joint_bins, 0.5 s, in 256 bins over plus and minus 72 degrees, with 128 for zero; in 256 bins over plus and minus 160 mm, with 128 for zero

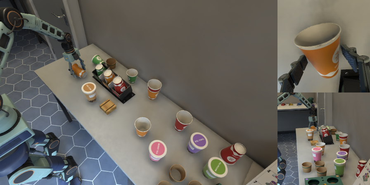R joints -38 57 -12 82 3 44 -76, 542 248 40, 4 -14 -99, 97 25 0, 90. Torso joints 406. Base. Camera 175 -659 915, 49 40 -78, 69 -72 6

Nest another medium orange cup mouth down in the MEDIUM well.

168 125 158 136 146 120 91 159 128 128 128 128
